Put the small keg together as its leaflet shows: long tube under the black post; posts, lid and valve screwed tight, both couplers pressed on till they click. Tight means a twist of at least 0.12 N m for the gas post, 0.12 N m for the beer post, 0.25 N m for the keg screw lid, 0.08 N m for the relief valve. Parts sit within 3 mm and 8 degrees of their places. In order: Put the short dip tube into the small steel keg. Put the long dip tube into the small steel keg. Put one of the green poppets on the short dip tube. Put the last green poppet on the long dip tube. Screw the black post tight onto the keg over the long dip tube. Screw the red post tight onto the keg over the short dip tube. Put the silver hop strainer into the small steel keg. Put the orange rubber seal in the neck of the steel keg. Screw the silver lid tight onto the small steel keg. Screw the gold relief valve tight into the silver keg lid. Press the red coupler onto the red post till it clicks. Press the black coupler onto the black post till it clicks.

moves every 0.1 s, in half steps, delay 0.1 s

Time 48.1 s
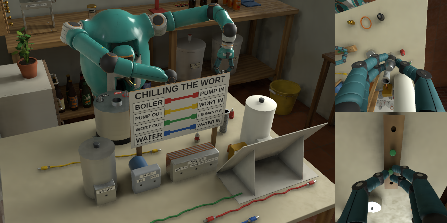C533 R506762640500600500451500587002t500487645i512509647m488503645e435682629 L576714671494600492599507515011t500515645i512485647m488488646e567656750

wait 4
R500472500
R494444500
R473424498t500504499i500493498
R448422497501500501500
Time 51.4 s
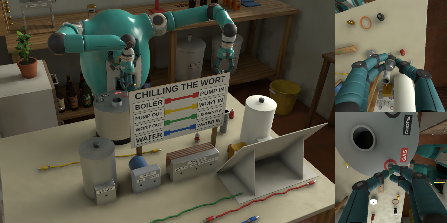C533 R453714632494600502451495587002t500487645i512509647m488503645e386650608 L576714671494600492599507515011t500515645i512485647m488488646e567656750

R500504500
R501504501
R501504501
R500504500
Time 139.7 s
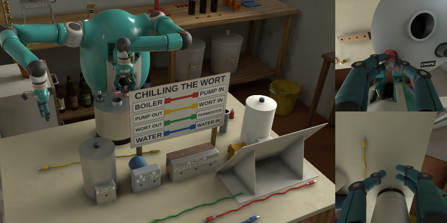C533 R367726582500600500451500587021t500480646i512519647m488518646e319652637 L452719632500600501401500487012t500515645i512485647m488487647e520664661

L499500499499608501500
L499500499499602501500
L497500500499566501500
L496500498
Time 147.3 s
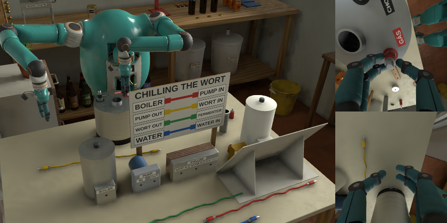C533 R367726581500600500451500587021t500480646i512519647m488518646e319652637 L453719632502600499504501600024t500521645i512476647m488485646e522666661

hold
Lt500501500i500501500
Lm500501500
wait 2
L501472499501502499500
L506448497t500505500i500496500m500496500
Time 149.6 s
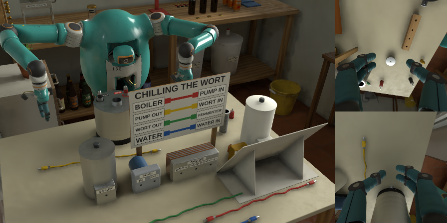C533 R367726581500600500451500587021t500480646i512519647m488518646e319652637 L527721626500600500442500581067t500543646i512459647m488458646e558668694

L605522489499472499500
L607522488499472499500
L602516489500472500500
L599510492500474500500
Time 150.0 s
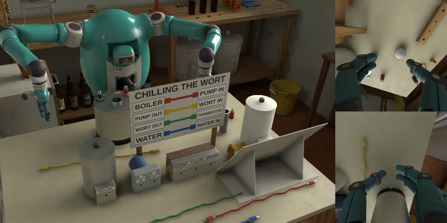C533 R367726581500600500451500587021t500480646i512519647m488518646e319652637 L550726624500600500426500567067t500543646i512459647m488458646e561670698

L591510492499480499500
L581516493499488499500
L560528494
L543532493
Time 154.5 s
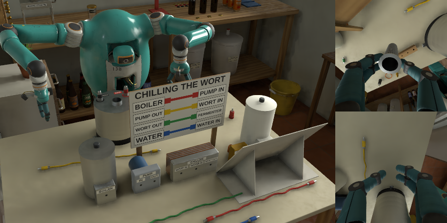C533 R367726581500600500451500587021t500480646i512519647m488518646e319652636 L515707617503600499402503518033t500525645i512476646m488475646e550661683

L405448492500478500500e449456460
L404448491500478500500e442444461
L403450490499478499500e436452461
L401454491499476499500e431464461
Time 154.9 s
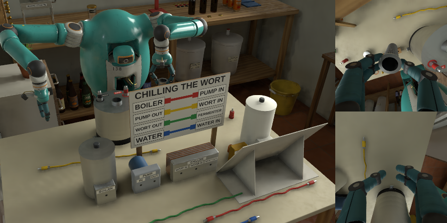C533 R367726581500600500451500587021t500480646i512519647m488518646e319652637 L495696615503600500400503501033t500525645i512476646m488475646e539652674

L400456492500474500500e425456466
L400460492500478500500e420448473
L398466494500482500500e417458473
L398468496499482499500
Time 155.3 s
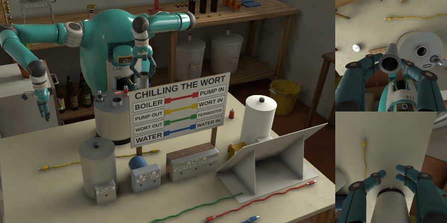C533 R367726581500600500451500587021t500480646i512519647m488518646e319652636 L473687613504600500401504484033t500525645i512476646m488475646e523643667

L397472498499480499500
L394480498500478500500
L397494495500480500500
L425516496500484500500
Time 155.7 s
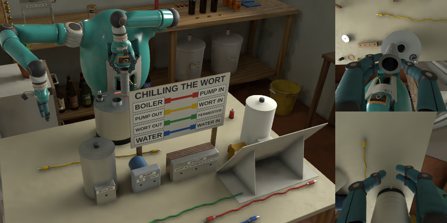C533 R367726581500600500451500587021t500480646i512519647m488518646e319652637 L450682612505600501405505469033t500525645i512476646m488475646e504638661

L461532496500490500500
L489528497500494500500
L499514499
hold
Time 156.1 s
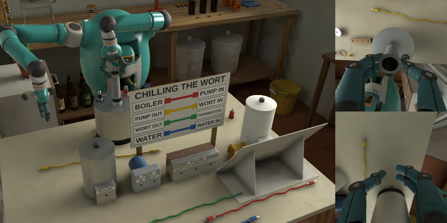C533 R367726581500600500451500587021t500480646i512519647m488518646e319652636 L443687611506600502407506463033t500525645i512476646m488475646e495640659

Lm500508498
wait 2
L501500499
L503504500
L501508501
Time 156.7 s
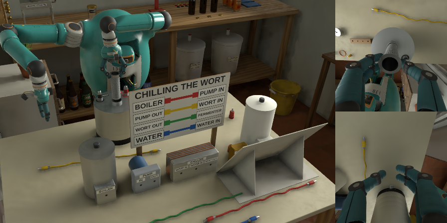C533 R367726581500600500451500587021t500480646i512519647m488518646e319652637 L443687611505600502407506463033t500525645i512476646m488475646e495640659

L501508501
L500506500
L500504500
L500506500
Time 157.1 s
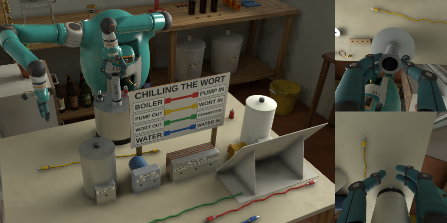C533 R367726581500600500451500587021t500480646i512519647m488518646e319652637 L443689611505600502407506463033t500525645i512476646m488475646e496640659

L500508500
L501508499
L499510499
L499510499
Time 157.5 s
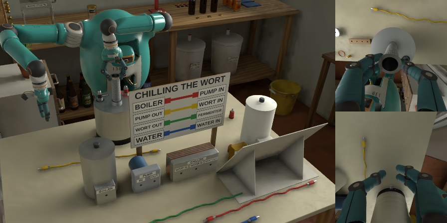C533 R367726581500600500451500587021t500480646i512519647m488518646e319652637 L443690611505600502407506463033t500525645i512476646m488475646e496641659

hold
L500502500
hold
hold
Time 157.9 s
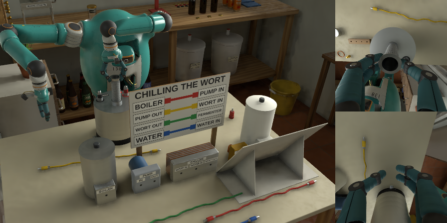C533 R367726581500600500451500587021t500480646i512519647m488518646e319652637 L443692611505600502407506463033t500525645i512476646m488475646e496642658

L499522499
L499544499
L500558500
L500560503
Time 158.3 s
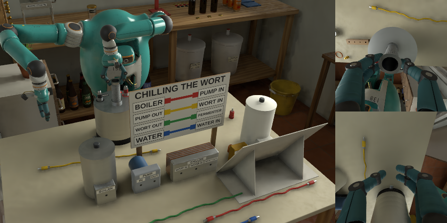C533 R367726581500600500451500587021t500480646i512519647m488518646e319652637 L443698611506600502407506463033t500525645i512476646m488475646e496644658

L501562501
L501562499
L500556500
L501546501
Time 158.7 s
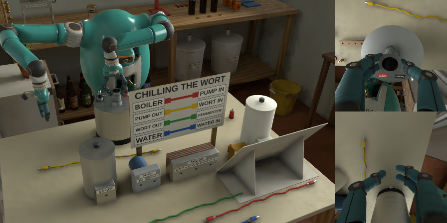C533 R367726581500600500451500587021t500480646i512519647m488518646e319652637 L443711611505600502407506463032t500525645i512476646m488475646e498651656

L500528500
L500514500t500493499i500505499m500506498
Lt500498500i500502500m500502500
Lt500501500i500499500m500499500
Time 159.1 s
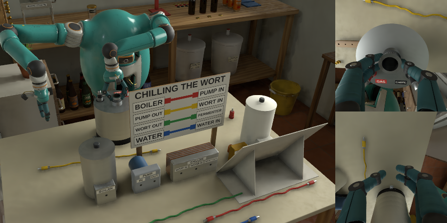C533 R367726581500600500451500587021t500480646i512519647m488518646e319652637 L443717611505600502407506463033t500525645i512476646m488475646e499655656

Lt500502500i500498500m500498500
Lt500503500i500497500m500497500
hold
hold
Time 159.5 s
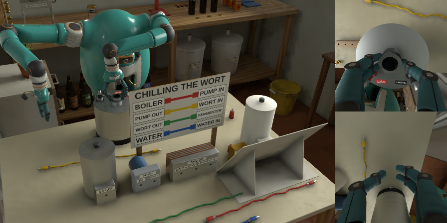C533 R367726581500600500451500587021t500480646i512519647m488518646e319652637 L443717611505600502407506463038t500528645i512473647m488472647e499655656

hold
Lt500501500i500498500m500498500
L500502500
L499504501t500503500i500497500m500497500
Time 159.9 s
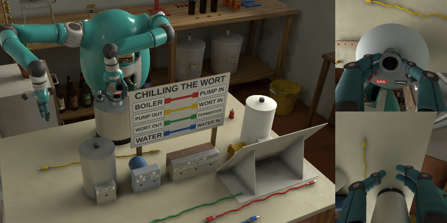C533 R367726581500600500451500587021t500480646i512519647m488518646e319652637 L443717611505600502407506463041t500529645i512472647m488471647e499655656

L499508501i500497500
L499508501t500504500i500496500m500497500
L499508501t500503500
L499506501t500504500i500496500m500497500
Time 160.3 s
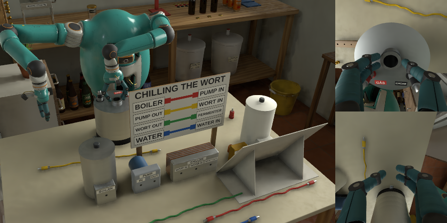C533 R367726581500600500451500587021t500480646i512519647m488518646e319652637 L443718611505600502407506463048t500533645i512468647m488468647e499656655

L500506500t500504500i500496500m500497500
L500502497t500504500i500496500m500496500
Lt500505500i500495500m500495500
hold
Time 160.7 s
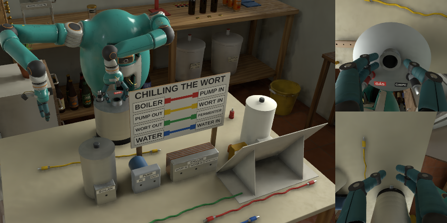C533 R367726581500600500451500587021t500480646i512519647m488518646e319652637 L443719611505600502407506463056t500537645i512464647m488465647e499656655

L500500500
Li500499500
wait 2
L501472501500498500500
L507444504500496500500t500504500i500496500m500496500
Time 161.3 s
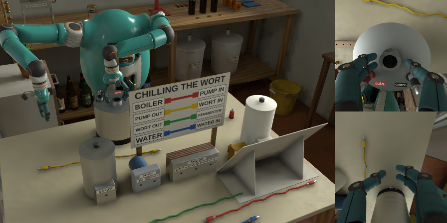C533 R367726581500600500451500587021t500480646i512519647m488518646e319652637 L443719611505600502407506463062t500540645i512461647m488462647e499656655

L530434521500492500500t500512500i500487500m500487500
L555442542500486500500t500520500i500479500m500479500
L575456554499482501500t500518500i500479500m500479500
L584472561500480503500t500514500
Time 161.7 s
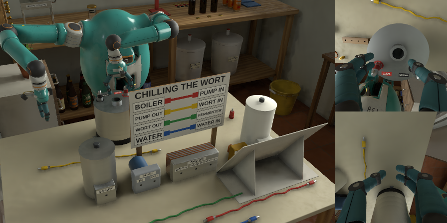C533 R367726581500600500451500587021t500480646i512519647m488518646e319652637 L449707616505600502410505457082t500550646i512451647m488451647e506649658

L585488565501480501500
L583498568503480500500
L580512565503480500500
L580528562500480500500
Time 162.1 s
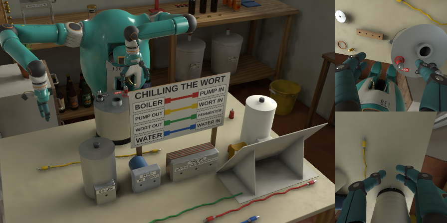C533 R367726581500600500451500587021t500480646i512519647m488518646e319652637 L466703630504600501417504444110t500564646i512437647m488437647e528645668

L577542559500480500500
L574548556501478501500e572514559
L573550552501480501500
L573552552500480500500
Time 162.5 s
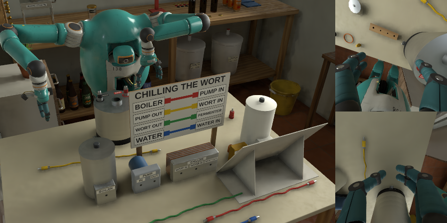C533 R367726581500600500451500587021t500480646i512519647m488518646e319652637 L483711643503600501427503432110t500564646i512437647m488437647e545648681

L572556553500480500500
L570558555500480500500
L573560555500482500500
L576562552499482501500
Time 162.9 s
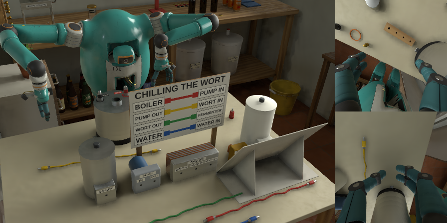C533 R367726581500600500451500587021t500480646i512519647m488518646e319652637 L498723655502600501437502422110t500564646i512437647m488437647e557654696

L573560552499480501500
L570558555500480500500e531512586
L570556552500482500500e524508584
L572558551500482500500e520508586
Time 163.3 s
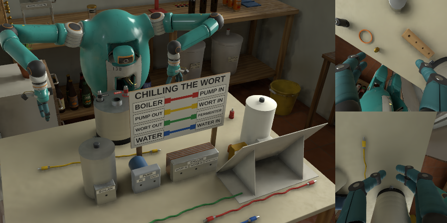C533 R367726581500600500451500587021t500480646i512519647m488518646e319652637 L513736667501600501449501414110t500564646i512437647m488437647e566658715

L572558553500480500500e514506585
L570554552499480501500
L563550550499482501500
L552544544499486499500
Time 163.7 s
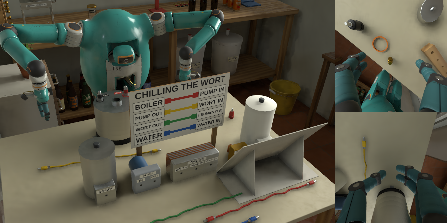C533 R367725581500600500451500587021t500480646i512519647m488518646e319652637 L528748678500600500462500407110t500564646i512437647m488437647e569659733

L532526528499492499500
L512510510
hold
hold
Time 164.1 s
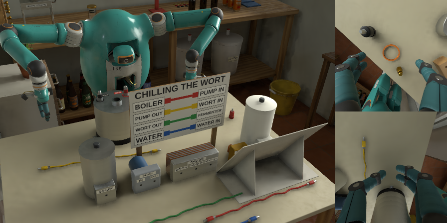C533 R367726581500600500451500587021t500480646i512519647m488518646e319652637 L536754685500600500468500405110t500564646i512437647m488437647e568659741

hold
Lt500501500i500498500m500498500
Lt500505500i500495500m500495500
Lt500509500i500492500m500491500
Li500491500m500491500
Lt500506500
hold
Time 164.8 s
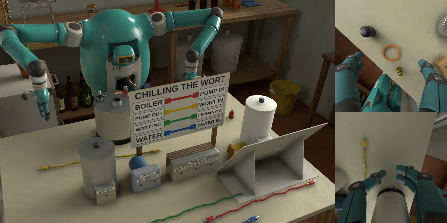C533 R367726581500600500451500587021t500480646i512519647m488518646e319652637 L536754684500600500468500405126t500573646i512427647m488427647e568659741

hold
hold
L499512501t500496500i500505500m500504500
L497524500t500488500i500512500m500512500
L499528499
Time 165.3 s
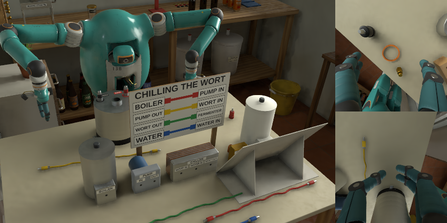C533 R367726581500600500451500587021t500480646i512519647m488518646e319652637 L535756684500600500468500405126t500573646i512429647m488428647e568660741

L500524497t500490499i500510499m500511499
L499516499t500493499i500511499m500511499
Lt500494500i500511500m500511500
L500502500t500494500i500512500m500512500
